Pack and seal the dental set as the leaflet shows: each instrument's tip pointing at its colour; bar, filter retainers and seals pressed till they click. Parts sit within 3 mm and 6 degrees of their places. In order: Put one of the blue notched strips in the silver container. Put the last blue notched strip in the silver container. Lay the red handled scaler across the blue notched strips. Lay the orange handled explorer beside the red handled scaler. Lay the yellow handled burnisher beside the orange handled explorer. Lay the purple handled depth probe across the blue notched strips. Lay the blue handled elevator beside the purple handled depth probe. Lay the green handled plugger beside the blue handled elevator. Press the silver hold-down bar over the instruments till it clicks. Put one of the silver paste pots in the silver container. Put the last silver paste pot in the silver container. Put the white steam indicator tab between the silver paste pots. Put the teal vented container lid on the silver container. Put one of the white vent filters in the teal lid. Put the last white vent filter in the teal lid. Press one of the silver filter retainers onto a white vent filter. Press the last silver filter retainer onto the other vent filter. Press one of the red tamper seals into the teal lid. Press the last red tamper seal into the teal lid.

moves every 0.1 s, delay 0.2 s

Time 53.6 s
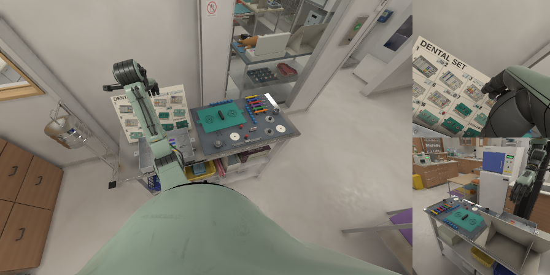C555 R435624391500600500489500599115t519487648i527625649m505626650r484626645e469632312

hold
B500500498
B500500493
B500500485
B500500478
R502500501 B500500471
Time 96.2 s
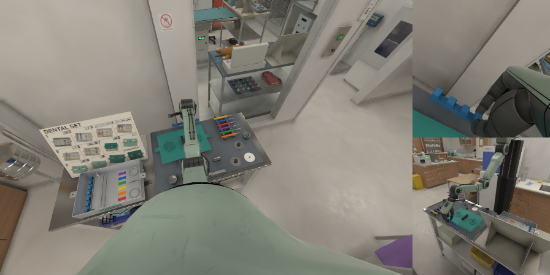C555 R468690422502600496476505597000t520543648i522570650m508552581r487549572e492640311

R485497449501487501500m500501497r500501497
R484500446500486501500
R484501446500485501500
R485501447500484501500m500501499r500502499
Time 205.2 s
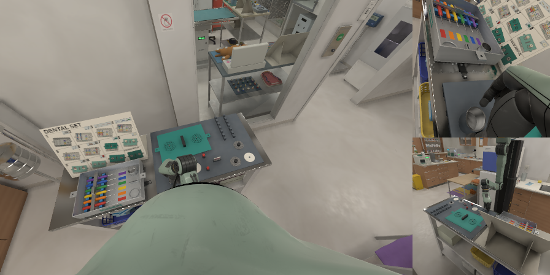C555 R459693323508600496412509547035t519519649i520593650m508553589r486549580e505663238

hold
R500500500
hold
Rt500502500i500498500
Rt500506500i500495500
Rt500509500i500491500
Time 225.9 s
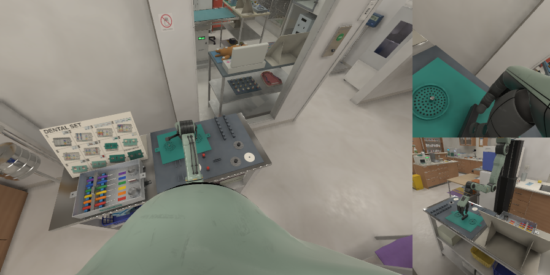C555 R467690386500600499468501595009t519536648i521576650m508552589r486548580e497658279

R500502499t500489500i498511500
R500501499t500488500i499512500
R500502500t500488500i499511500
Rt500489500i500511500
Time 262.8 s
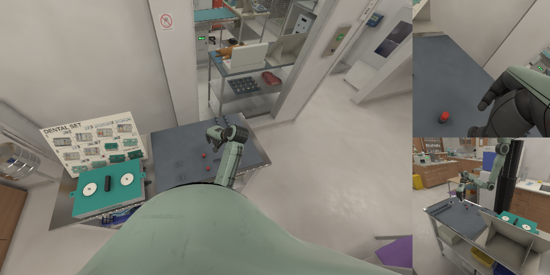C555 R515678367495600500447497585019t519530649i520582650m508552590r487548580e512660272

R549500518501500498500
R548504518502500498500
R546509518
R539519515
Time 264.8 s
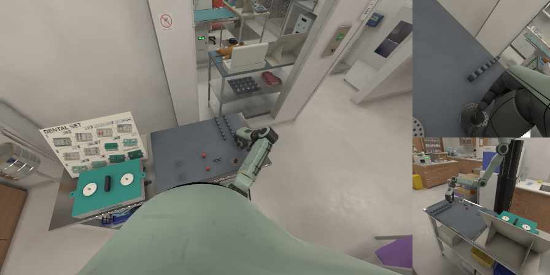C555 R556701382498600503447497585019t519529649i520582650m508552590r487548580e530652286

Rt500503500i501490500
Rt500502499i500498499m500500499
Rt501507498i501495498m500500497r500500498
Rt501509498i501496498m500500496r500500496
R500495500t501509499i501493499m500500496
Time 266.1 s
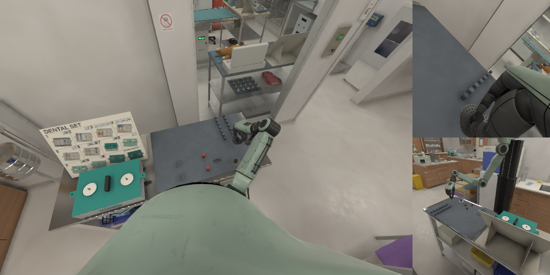C555 R549681379499600503447496585006t519538648i521574650m508553583r487550573e527653285

R449500481t502514496i502487496m500500498r500501498
R450500481t501515495i502485495m500501498
R450500481t502516495i503484495m500501498r500500498
R450500482t502517495i503483495
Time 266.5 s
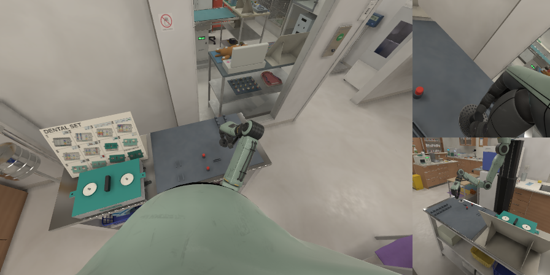C555 R528677372499600503448497585006t520538648i521574650m508553580r487550571e516658276

R450500482
R451500482t502519494i502481493m500500498r500501499
R451500481
R451500481
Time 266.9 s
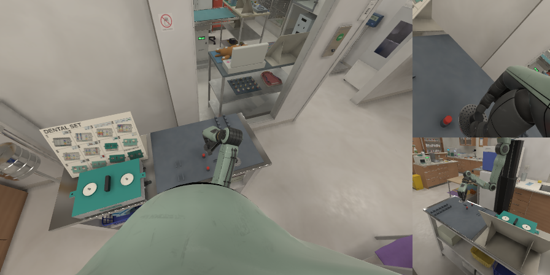C555 R506677363499600503448497585006t519539648i522573650m508554578r487550569e507662265

R451500482
R451500482
R451500482
R451500481
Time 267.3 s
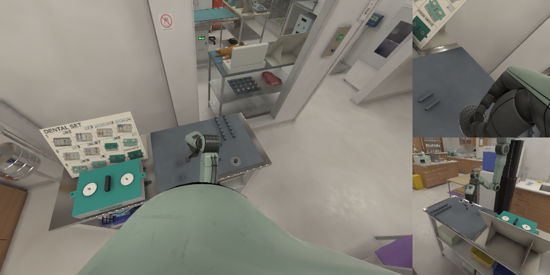C555 R484677355499600503448497585006t519539648i521573650m508554577r487552569e503663256

R451500481
R451500482
R451500482
R451500482t504519494i503482494m500500499r500500499
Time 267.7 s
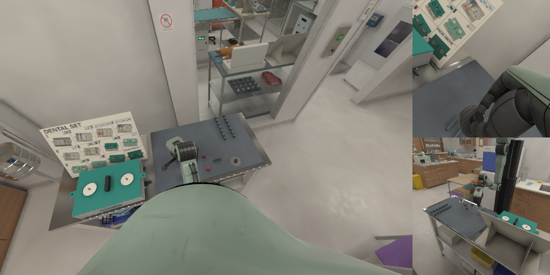C555 R461677347499600503448497585006t519539648i521573650m508554577r487552569e502663250

R451500482
R451500482
R450500482
R451500482
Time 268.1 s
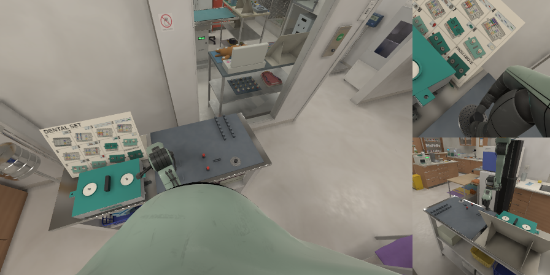C555 R440677338499600503448497585006t520539648i521573650m508554576r487552568e500663250

R451500481
R451499481
R451499482
R451499482
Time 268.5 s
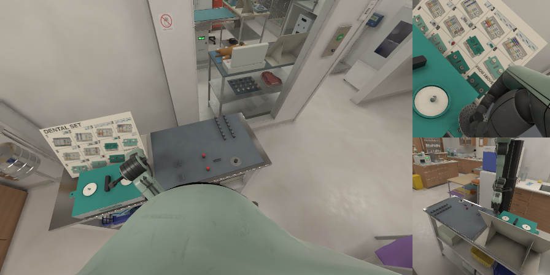C555 R420677331499600503448497585006t520539648i521573650m508554576r487551568e494663255

R451500482
R451500482
R451499482
R451499481
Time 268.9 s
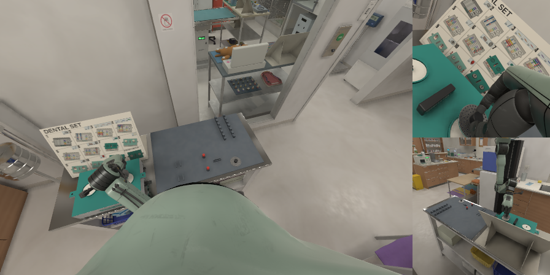C555 R395677322499600503447497585006t520539648i521573650m508554576r487551568e482661259

R451500481
R454501483
R459501485
R468505488
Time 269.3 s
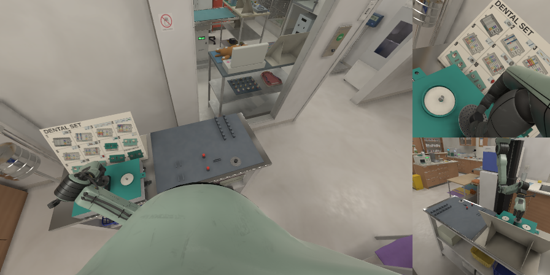C555 R373678313499600503447497585006t520539648i521573650m508554576r487551568e467656260

R480510493
R491509496
R498504499
hold
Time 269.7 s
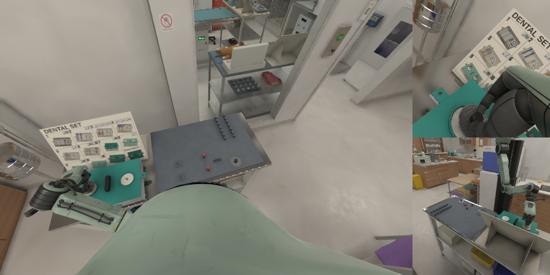C555 R359680308499600503447497585006t520539648i521573650m508554576r487551568e457652260

hold
hold
R501502501500500501500
R501504501499500501500
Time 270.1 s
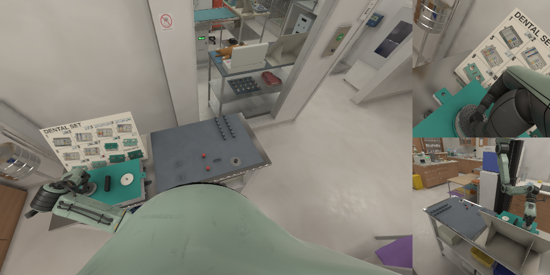C555 R358681308498600503447497585006t520539648i521573650m508554576r487551568e457652260

R501506500499500501500
R500507500
R500507500
R500506500
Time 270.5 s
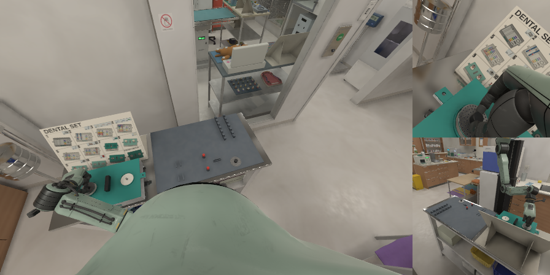C555 R358683308497600502447497585006t520539648i521573650m508554576r487551568e458652260

R501505500
R501504500
hold
hold
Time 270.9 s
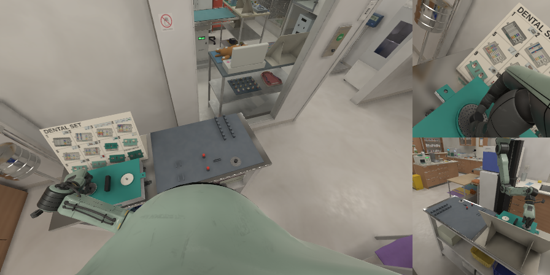C555 R358685308497600502447496585006t520539648i521573650m508554576r487551568e459653260

R500500500
R500498500
R500498500
hold
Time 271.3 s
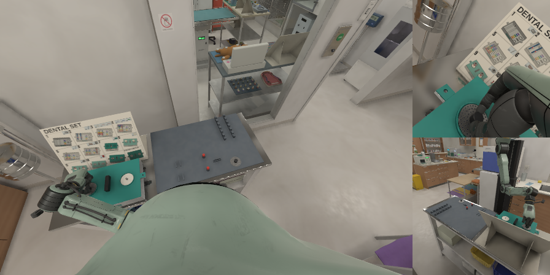C555 R358685308497600502447497585006t520539648i521573650m508554576r487551568e459653260

hold
Rt501510497i502490497
R500499500t499500500i500499500
Rt500499500i500501500
R501496500
R502488500t501500500i500501500
R507481501t501499500
R523485505t500495500i499505500m500500502r500499502
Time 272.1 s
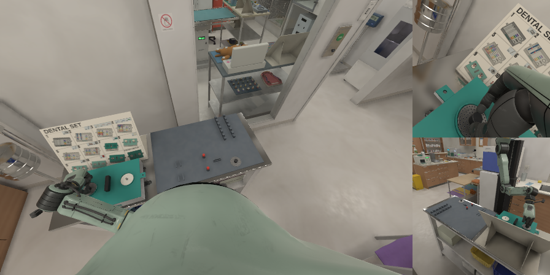C555 R358684308497600502447497585009t520537648i521575650m508554576r487551568e459653260

R540493509t500493500i499507500m500499506r500499506
R548497511t499494500m500499505r500497508
R551499513m500499508r500498508
R552501513500500499500m500500505r500499506
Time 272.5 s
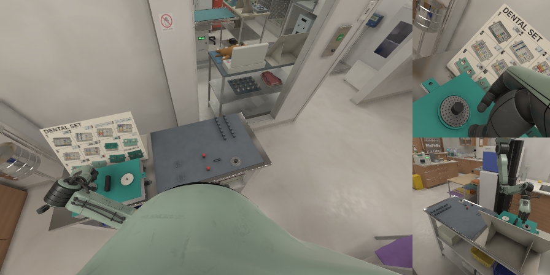C555 R370678311496600502447496585016t520532648i520580650m508553579r487550571e465655260

R552501512m500501505r500500504
R552501512m500500503
R552501513m500500503
R552500513
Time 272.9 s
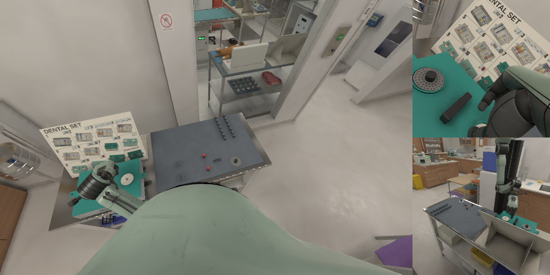C555 R390678316496600502447496585019t520530648i520583650m508553585r487549578e481661257

R552500512m500500502
R551501512
R551501512
R552501512
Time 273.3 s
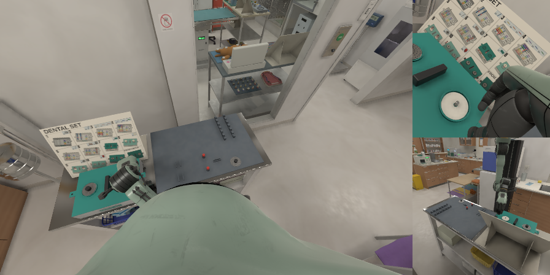C555 R416678322496600502447496585019t520529649i520583650m508552589r487549579e496663252

R552500512
R550500512
R549501512
R547501512
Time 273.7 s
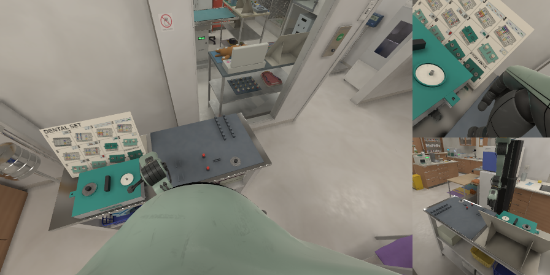C555 R436678327496600502447496585019t520529649i520583650m508552589r487549579e505663243

R545500511
R544500510
R544500511
R545500512501500498500
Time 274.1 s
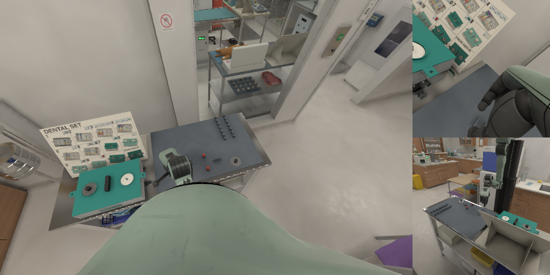C555 R460678332496600502447496585019t520529649i520583650m508552589r487549579e506663237

R545501511
R545501511
R546500512
R548500512
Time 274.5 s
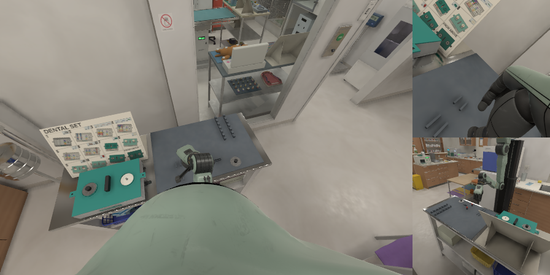C555 R478678336497600503447496585019t520529649i520583650m508552589r487549579e503663236

R550500513
R551501513
R551500513
R551500513
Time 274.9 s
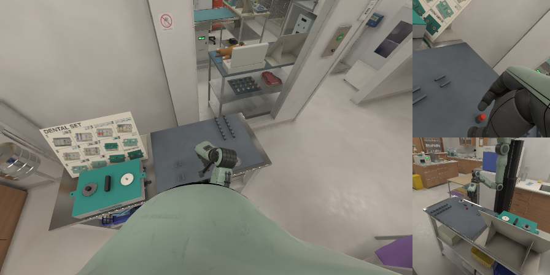C555 R502678342497600504447495585019t520529649i520583650m508552589r487549579e502663244

R552500513
R552501513
R550504512
R549508512
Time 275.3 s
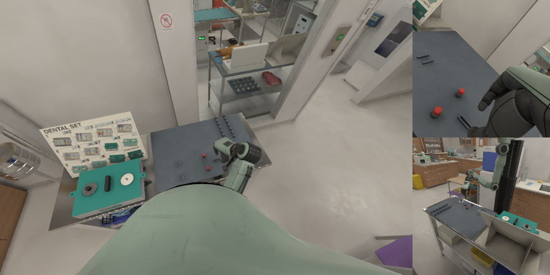C555 R525678348497600503447495585019t520529649i520583650m508552589r487549579e508663256

R542518510
R532528508
R518531505
R506527502
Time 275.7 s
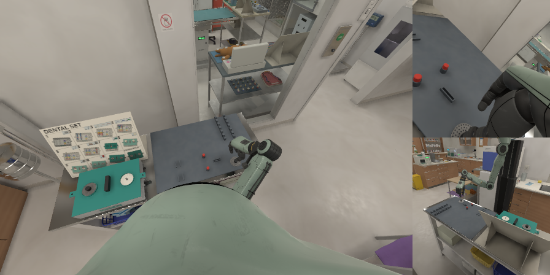C555 R545685353497600503447496585019t520529649i520583650m508552589r487549579e517661265

R500517500
hold
hold
hold
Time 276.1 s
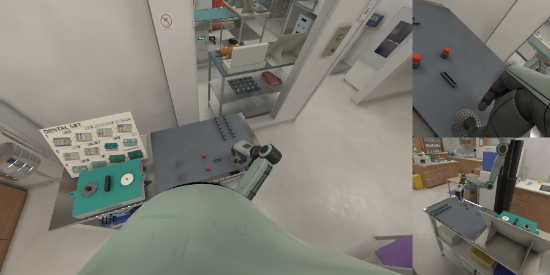C555 R548694354497600503447496585019t520529648i520583650m508552589r487549579e518661265

R500508499
R499515498
R499515499
R500512499
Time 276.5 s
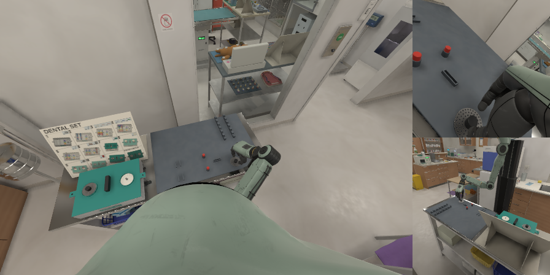C555 R548697353498600503447496585019t520529648i520583650m508552589r487549579e517661265

R500507500
R500502500
hold
hold
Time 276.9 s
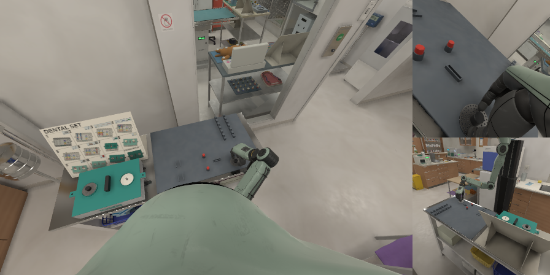C555 R548701353498600503447496585019t520529648i520583650m508552589r487549579e516661264

Rt500503500i500496500
Rt500506500i501493500
Rt500510500i501490500
Rt500511500i501494500
Rt500502499i500496499
Rt501506497i502490496m500500498r500500498
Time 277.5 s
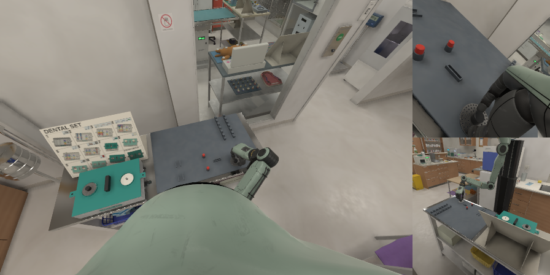C555 R548700353498600503447497585014t520531649i521578650m508552589r487549579e516661264

Rt501513495i502483494m500500496r500500496
Rt502516495i503482494
R500494500t501517495m500500496r500500496
R500483500m500500496r500500497
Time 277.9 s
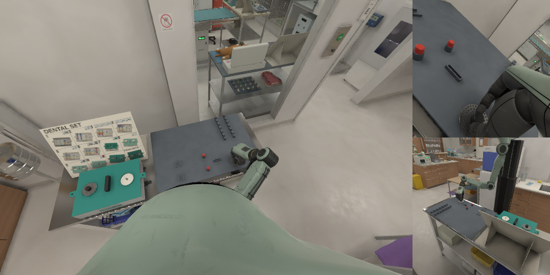C555 R548701353498600503447496585006t520537648i521573649m508552587r487549578e516661263

R497470499t502518495i503484495m500500496r500500497
R490460498m500500496r500501497
R478461496
R463470492i502483494m500500496r500501497
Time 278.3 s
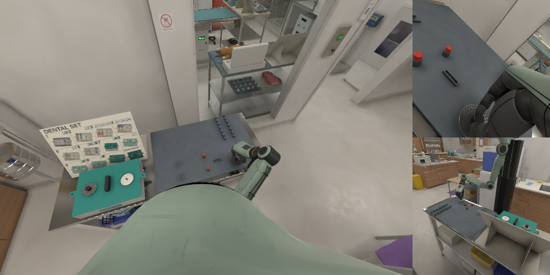C555 R548693353498600503447496585006t519537648i522572649m508553582r487549573e517661264

R451482489
R447492489m500501497r500501497
R446498489
R447500489
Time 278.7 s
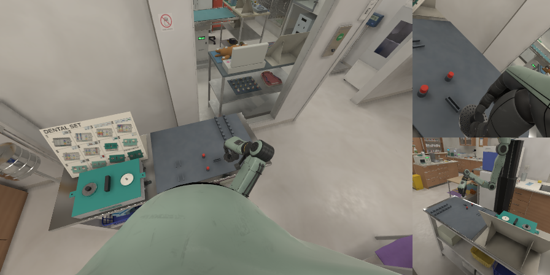C555 R533680350499600503447497585005t519538648i522573650m508553578r487550570e512662261

R447500488
R446500488
R447500488
R448500489
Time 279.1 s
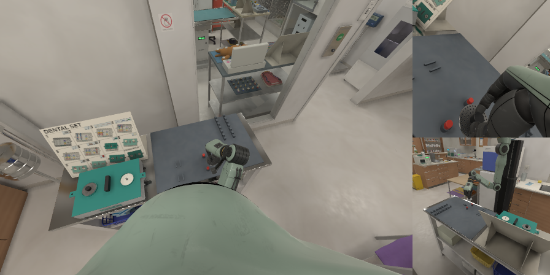C555 R509679345499600503447497585006t519538648i522573650m508554576r487551568e503663249

R450500489
R452500490
R453500490
R453500490t504517495m500501499r500501499
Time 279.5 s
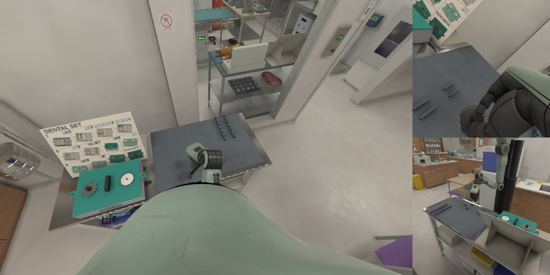C555 R489679340499600503447497585006t519538648i522573650m508554576r487551568e502663239

R453500490
R453500490
R453500491
R453500491
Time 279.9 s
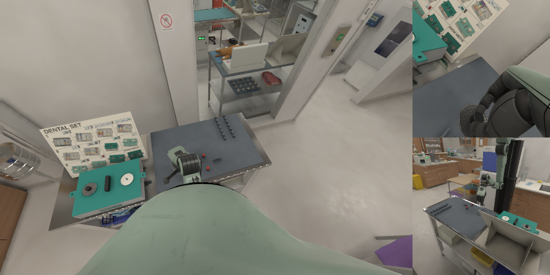C555 R465679335499600503447497585006t521538648i522573650m508554576r487551567e505663237

R452500490
R451500490
R449500489
R447500488
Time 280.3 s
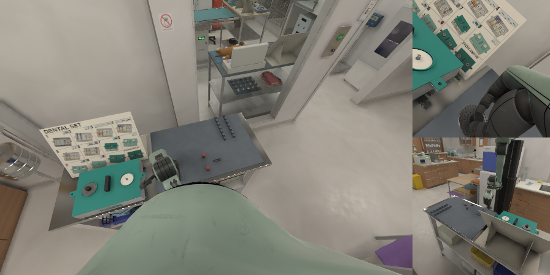C555 R444679330499600503447497585006t521538648i522573650m508555576r487552567e506663242

R446500488
R448500489
R452500490
R460501491
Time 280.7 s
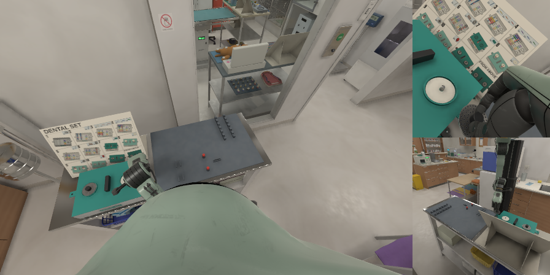C555 R421680325499600503447497585006t521538648i522573650m508555576r487552567e499663250

R471504494
R483504497
R493502498
hold
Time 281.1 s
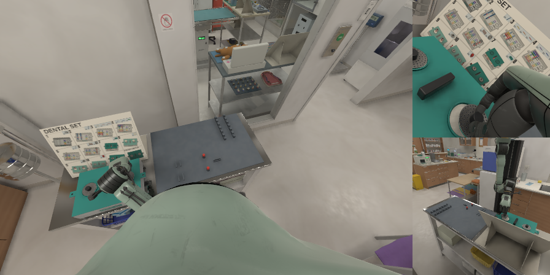C555 R403681321499600503447497585006t521538648i522573650m508555576r487552567e489662255

hold
hold
R500503501
R500506501
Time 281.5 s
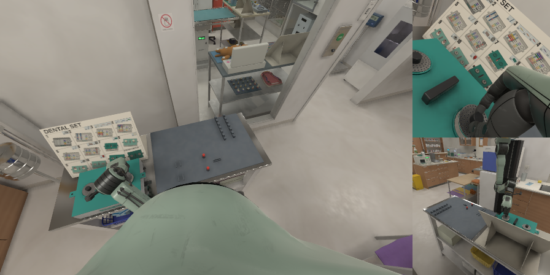C555 R401681321498600503447496585006t521538648i522573650m508555576r487552567e488662256

R500507500501500500500
R500507500
R500506500
R501506500
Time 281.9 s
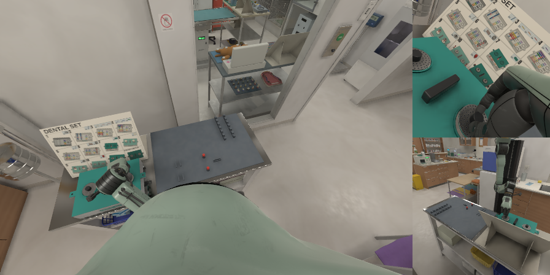C555 R401683321498600504447496585006t521538648i522573650m508555576r487552567e489662255

R500505500
R500504500
hold
hold
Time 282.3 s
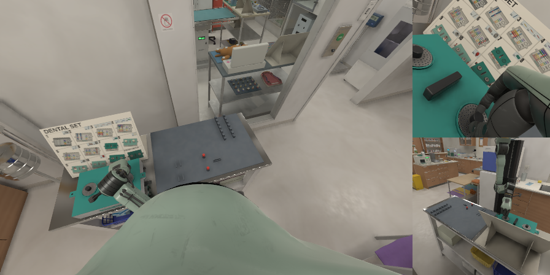C555 R401686321498600504447496585006t521538648i522573650m508555576r487552567e490662255

R500501500
R500498500
hold
R500498500
hold
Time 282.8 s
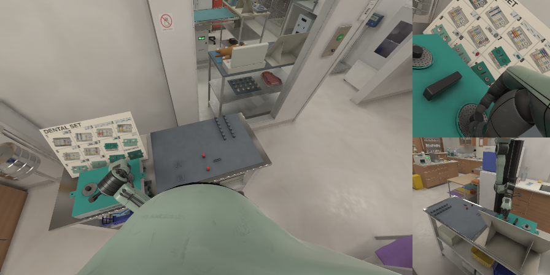C555 R401685321498600504447496585006t521538648i522573650m508555576r487552567e490662255

hold
R500499500t501508498i501491497
Rt500501500i500500501
Rt500499500i500501500
R501496500
R502488501t500499499i500500499
R506481502t500499500i500501500
